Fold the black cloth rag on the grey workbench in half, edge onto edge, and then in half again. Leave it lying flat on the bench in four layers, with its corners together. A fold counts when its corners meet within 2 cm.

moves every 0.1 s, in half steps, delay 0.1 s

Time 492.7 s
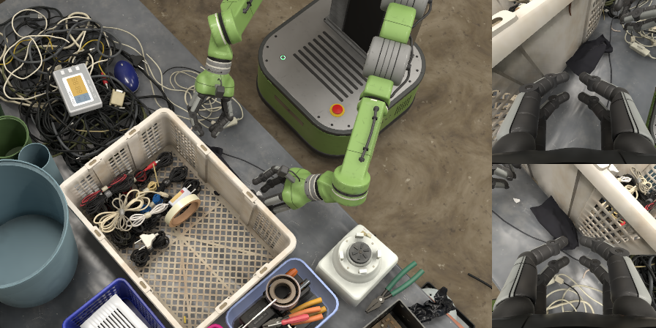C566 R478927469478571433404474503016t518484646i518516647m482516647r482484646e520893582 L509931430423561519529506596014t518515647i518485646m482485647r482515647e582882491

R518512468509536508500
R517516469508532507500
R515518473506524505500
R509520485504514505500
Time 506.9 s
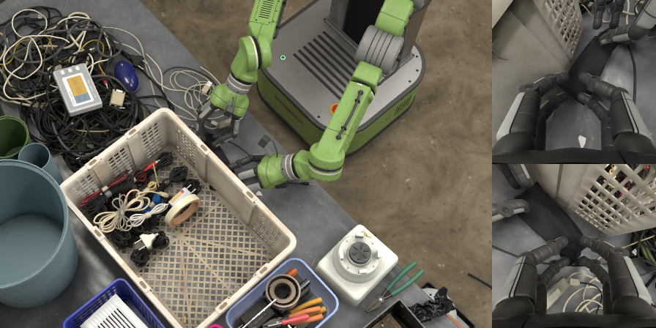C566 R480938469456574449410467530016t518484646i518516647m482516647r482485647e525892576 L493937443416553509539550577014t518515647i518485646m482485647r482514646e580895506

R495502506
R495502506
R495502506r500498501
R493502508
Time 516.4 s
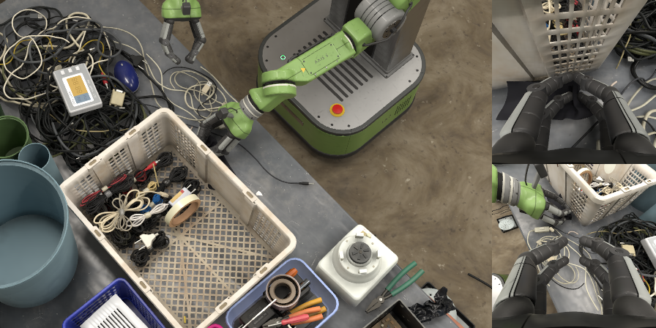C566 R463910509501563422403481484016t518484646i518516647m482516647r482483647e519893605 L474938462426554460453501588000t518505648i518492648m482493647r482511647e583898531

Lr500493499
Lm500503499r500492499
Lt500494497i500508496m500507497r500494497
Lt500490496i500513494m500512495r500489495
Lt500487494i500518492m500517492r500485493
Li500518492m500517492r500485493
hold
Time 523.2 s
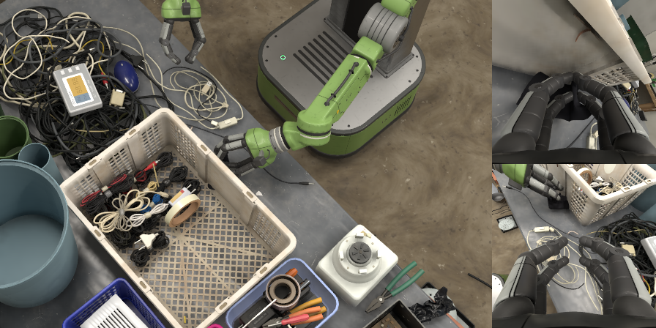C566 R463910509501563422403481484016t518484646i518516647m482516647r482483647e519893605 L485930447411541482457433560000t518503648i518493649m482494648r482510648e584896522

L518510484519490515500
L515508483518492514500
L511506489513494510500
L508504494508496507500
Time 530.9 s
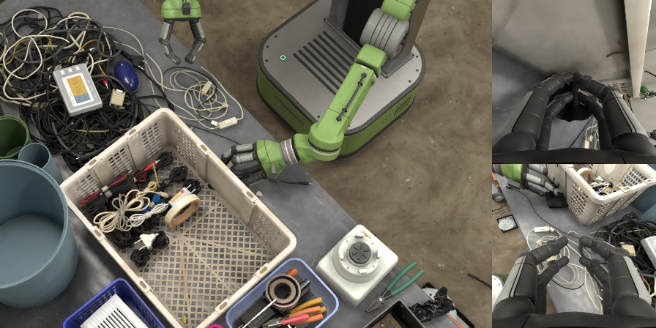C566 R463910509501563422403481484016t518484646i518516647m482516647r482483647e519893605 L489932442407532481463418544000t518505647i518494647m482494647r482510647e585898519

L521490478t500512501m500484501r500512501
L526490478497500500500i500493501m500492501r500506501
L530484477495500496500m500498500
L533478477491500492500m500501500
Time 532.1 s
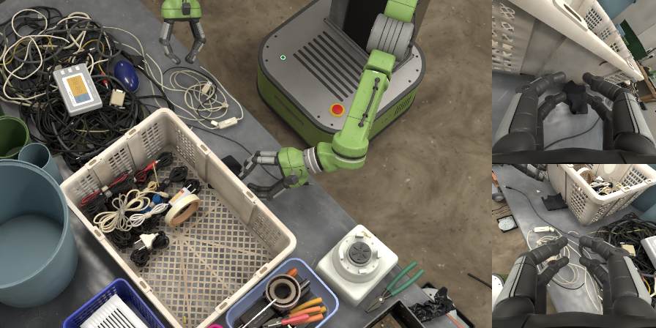C566 R463910509501563422403481484016t518484646i518516647m482516647r482483647e519893605 L502925434410540486462441571024t518520647i518480647m482480646r482520647e588895514

L512492503473520488500
L512490503473520488500
L512492503473520488500
L511490504473520488500
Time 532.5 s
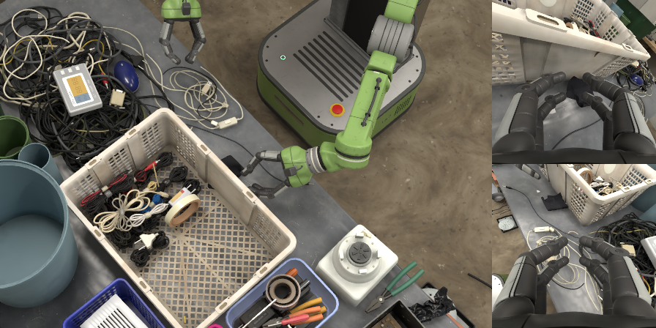C566 R463910509501563422403481484016t518484646i518516647m482516647r482483647e519893605 L505924434411545490469459586024t518520647i518480647m482480646r482520647e587894513

L512492506474520490500
L512492506474520490500
L512492506473520488500
L511490504473520488500
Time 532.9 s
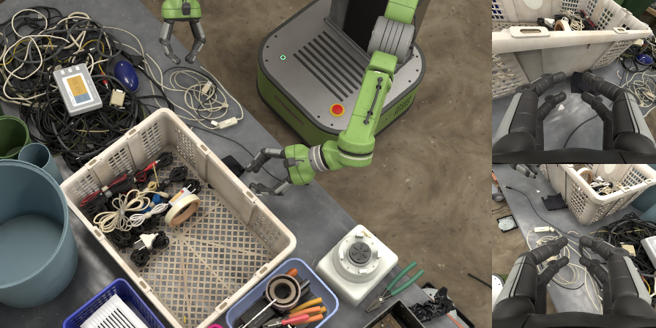C566 R463910509501563422403481484016t518484646i518516647m482516647r482483647e519893605 L507922435414551493480478596024t518520647i518480647m482480646r482520647e588893512

L514492505473520488500
L514492505473520488500
L512492503474520490500
L510490503477518490500
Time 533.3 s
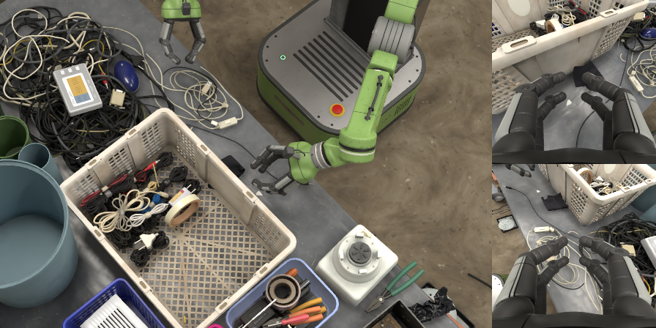C566 R463910509501563422403481484016t518484646i518516647m482516647r482483647e519893605 L510921436418557495493499600024t518520647i518480647m482480646r482520647e588893511

L508492504481514492500
L505494504488508494500
hold
hold
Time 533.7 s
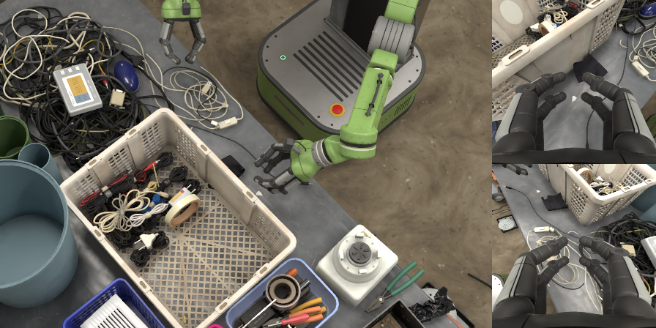C566 R463910509501563422403481484016t518484646i518516647m482516647r482483647e519893605 L512920436420560495503513599024t518520647i518480647m482480646r482520647e587893511

hold
R510500487501496502500t500498500i500502500m500502500r500499500 L503500500498502501500t500494500i500506500m500505500r500494500
R521504471502494503500 L505500496
R535508447505490509500 L511500491494504502500m500505500
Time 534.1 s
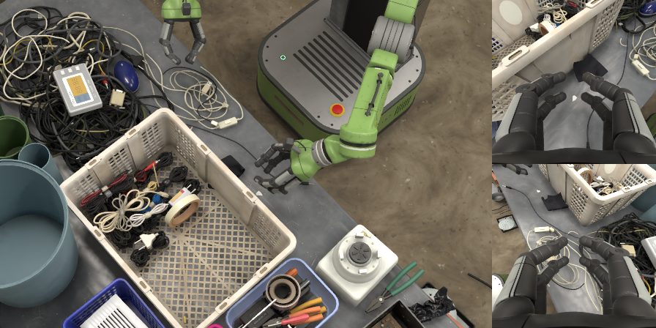C566 R464910508501563422403481483017t518484646i518516647m482516647r482483647e519893604 L512920436421560495504514599023t518519647i518481647m482480647r482519647e587893511

R547510430505488514500 L515498486491508502500t500497499i500504499m500503499r500496499
R554510420507484515500 L516498485490508503500t500499500i500501500m500502500r500499500
R556510416507484515500 L515498486490508503500
R558510415507484515500 L516500488490508503500
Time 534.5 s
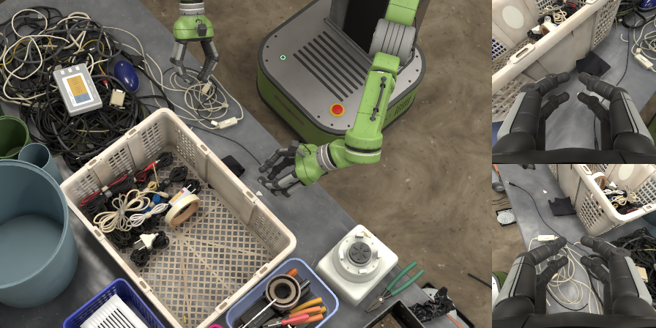C566 R472913495503566425407475474020t518482647i518518647m482518647r482483647e518892598 L514920434419559495508519598011t518513646i518486646m482485646r482514646e588893509

R559512416507484515500 L515498486488510501500
R557514420507484515500 L516502488488510501500
R551518422507486515500 L513500487488508504500
R549524426505486514500 L513502487488508504500
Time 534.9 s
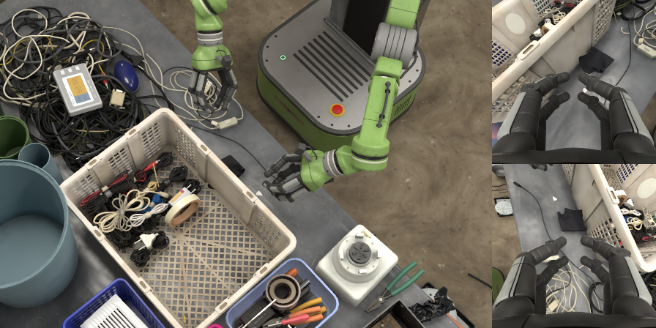C566 R484916477504571430414467461020t518482647i518518647m482518647r482482647e517890587 L517920431418557496514526595012t518514647i518486647m482486646r482514647e589893507

R549528429505486514500 L510502490487510503500
R547530430505486514500 L510502490488510501500
R544528430505486514500 L511502491488508501500
R539528437504488512500 L511502491490508503500
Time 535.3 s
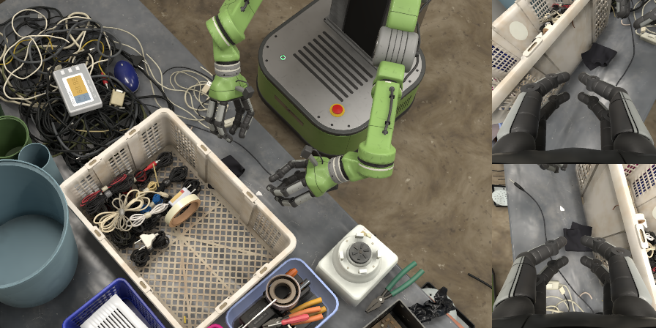C566 R494922462504575434422461451020t518482647i518518647m482518647r482482647e518887574 L519921428417555497520535592012t518514647i518486647m482486646r482514647e589893505

R535528447505490509500 L508500494491506502500
R525530463502494506500 L506502498496504501500
R514528479500496503500 L504500499497502500500
R505522491
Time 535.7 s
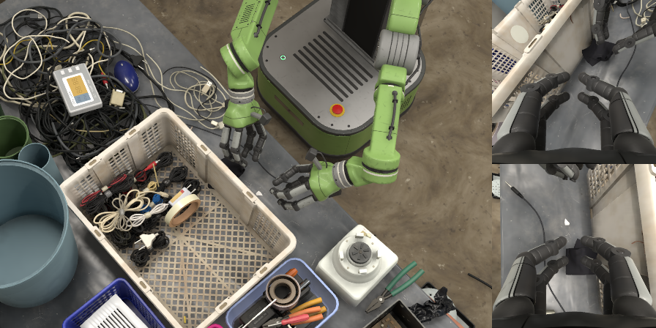C566 R501928450504577437428458444020t518482647i518518647m482518647r482482647e519883564 L521922426416554498523540589012t518514647i518486647m482486646r482514647e590893503

R502512496
R502506499
hold
hold
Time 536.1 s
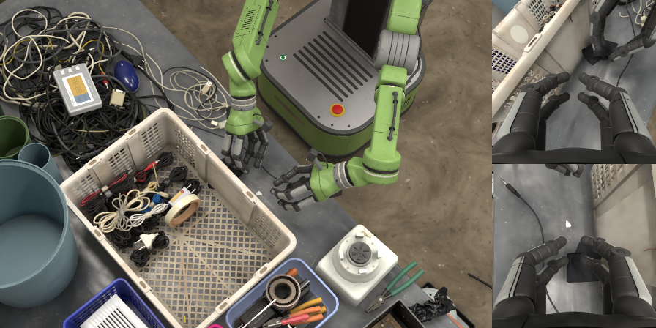C566 R502932448504577437429458444020t518482647i518518647m482518647r482482647e519883562 L521922426416554498524540588012t518514647i518486647m482486646r482514647e590893503

hold
hold
hold
R498496504
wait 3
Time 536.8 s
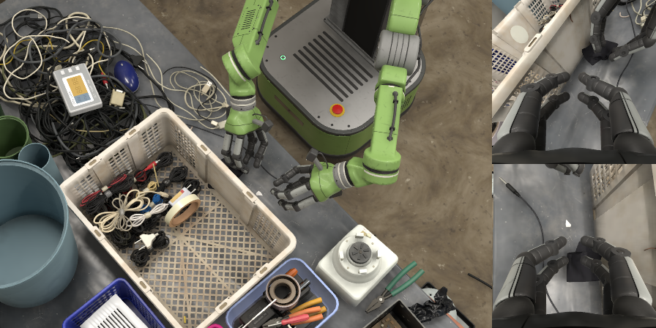C566 R502932449504577437429458444020t518482647i518518647m482518647r482482647e519883562 L521922426416554498524540588012t518514647i518486647m482486646r482514647e590893503

R497504500507500492500
R495510496515502483500
R492512493521502478500
R494514495521500478500
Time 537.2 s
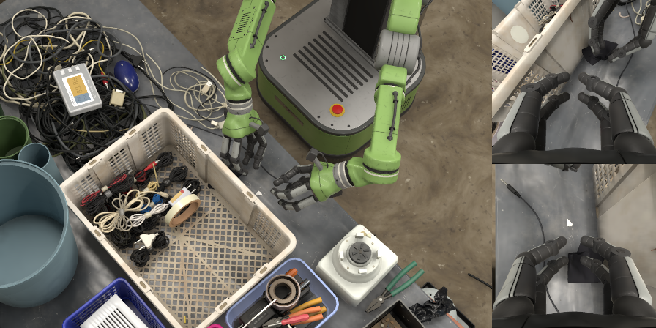C566 R501934448510581442426467442020t518482647i518518647m482518647r482482647e517880559 L521922426416554498523540588012t518514647i518486647m482486646r482514647e590893503

R496512498513500485500
R500512503
R501512504
R501510504
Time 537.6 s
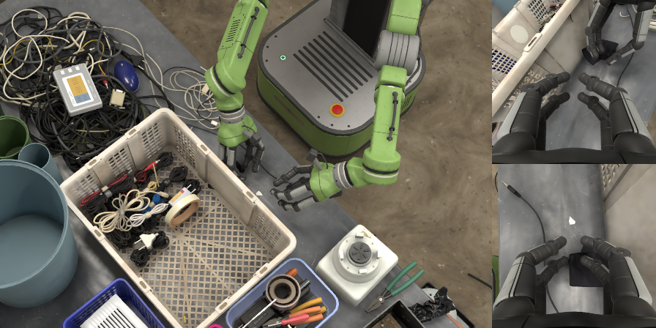C566 R501937447517584449423479440020t518482647i518518647m482518647r482482647e513873552 L521922426416554498524540588012t518514647i518486647m482486646r482514647e590893503

hold
hold
hold
Rt500503500i500497500m500497500r500504500
Rt500505500i500495500m500495500r500506500
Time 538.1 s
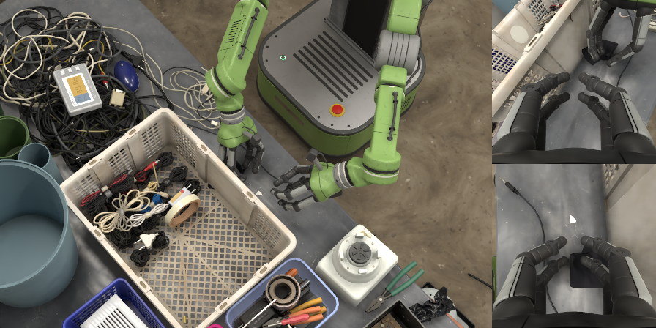C566 R501938447517584449423479440020t518482647i518518647m482518647r482482647e513873552 L521922426416554498524540588012t518514647i518486647m482486646r482514647e590893503

Ri500495500m500495500r500506500
Rt500505500i500495500m500495500r500506499
Rt500505500i500495500m500495500r500506499
Rt500505500i500495500m500495500r500506500
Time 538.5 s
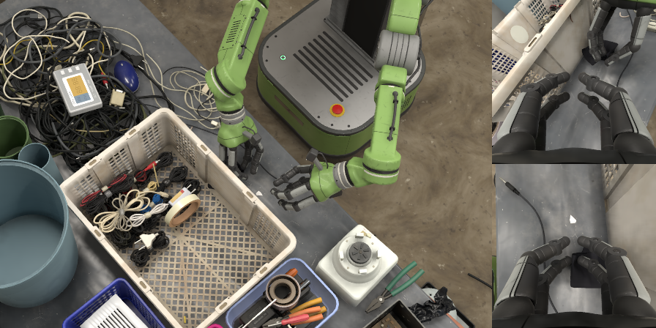C566 R501938447517584449423478440009t518488647i518512647m482512647r482489647e513873552 L521922426416554498524540588012t518514647i518486647m482486646r482514647e590893503

Rt500505500i500494500m500495500r500505500
Rt500505500i500494500m500495500r500505500
Rt500505500i500494500m500494500r500506500
Rt500505500i500494499m500493499r500507499
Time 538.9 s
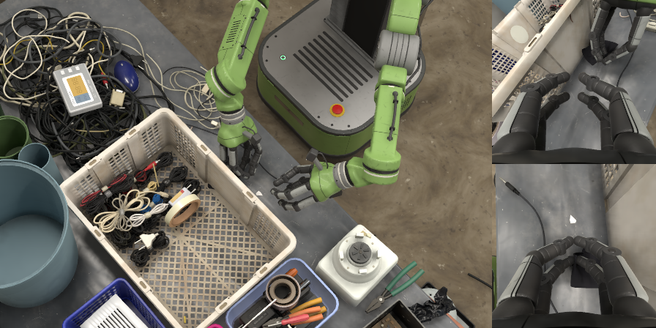C566 R501938447517584449423478440000t518493647i518507647m482509648r482493648e513873552 L521922426416554498524540588012t518514647i518486647m482486646r482514647e590893503

Rt500506500i500493499m500491499
Rt500504498i500493497m500492496r500508496
Rt500508496i500486494m500485493r500515493
Rt500513493i500480490m500479489r500522489
Rt500515493i500478489m500476488r500524488
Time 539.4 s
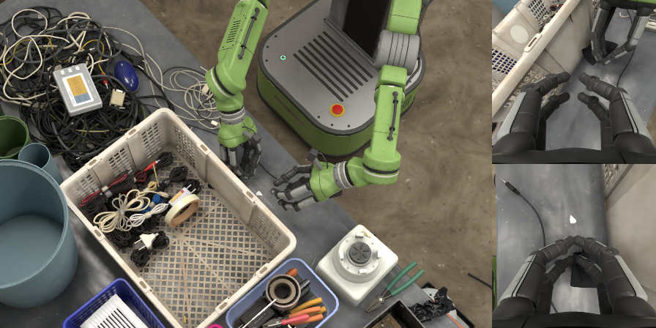C566 R501938447517584449423478440000t518495647i518506648m482509649r482493648e513873552 L521922426416554498524540588012t518514647i518486647m482486646r482514647e590893503

Rt500515493i500478489
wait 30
R499494506491500502500 L497498502498500501500
R497486510482500503500 L494498505
R497482515475500504500 L489500509
R497478515472502504500 L486500511
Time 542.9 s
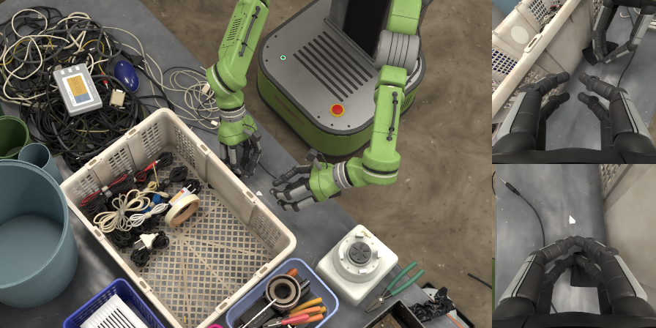C566 R500937448516581444424474441000t518496647i518506648m482509649r482493648e514877556 L521922426416554497523541588012t518514647i518486647m482486646r482514647e590893503

R495480516468502502500 L481504512
R494482515469504499500 L477506513
R494484515469504496500 L474508512
R491484515468504497500 L474508512
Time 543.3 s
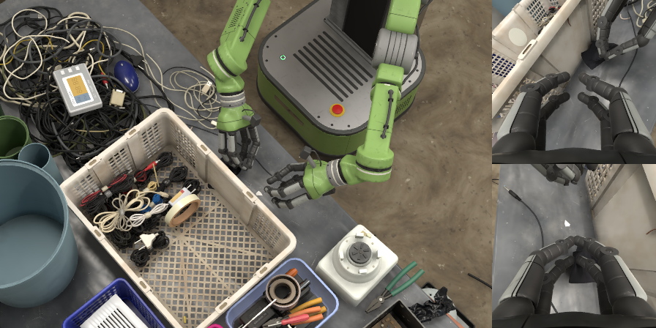C566 R499933450514568428423462449000t518496647i518506648m482509649r482494648e516887567 L517923428416554497523541588012t518514647i518486647m482486646r482514647e589894504

R491486515468504497500 L474508512
R493486513469506496500 L474508512
R490486513468506495500 L468510515
R488488514469506493500 L464512515
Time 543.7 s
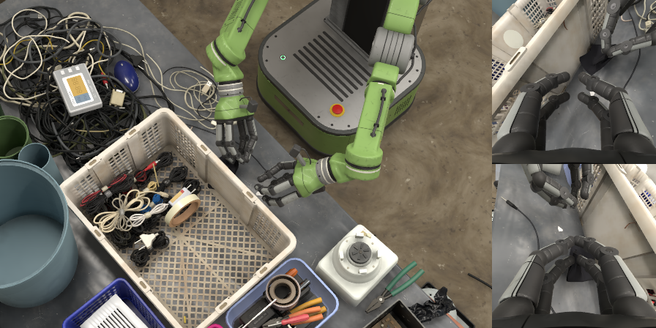C566 R498929452512551415421454461000t518496647i518506648m482509649r482494648e518895577 L511925430416554498523541588012t518514647i518486647m482486646r482514647e587895505

R488490517470506490500 L458514517
R488490514471506489500 L453514518
R487494515471506489500 L452514520
R488494514473506491500 L453512518
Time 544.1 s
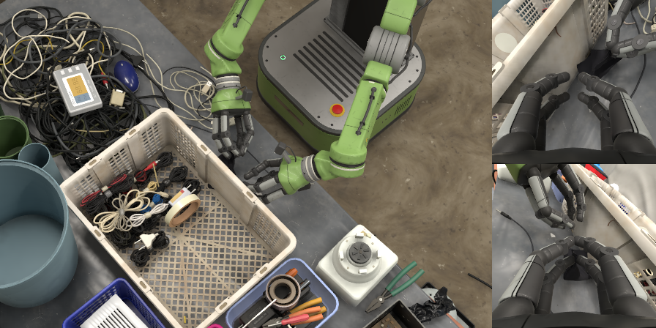C566 R495927455511532406416452474000t518496647i518506648m482509649r482494648e519901584 L503928433416554498524541588012t518514647i518486647m482486646r482514647e584896506

R490496513479504493500 L464514515
R493496508488504497500 L477514513
R496496505 L486514511
R501498504499500498500 L489514511
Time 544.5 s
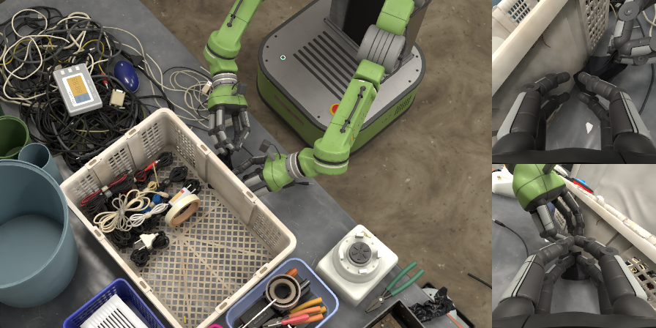C566 R493926457509518402414453484000t518496647i518506648m482509649r482494648e520905587 L495932436416554497523541588012t518514647i518486647m482486646r482514647e582896507

L491514512
L493512508
L496506505
hold
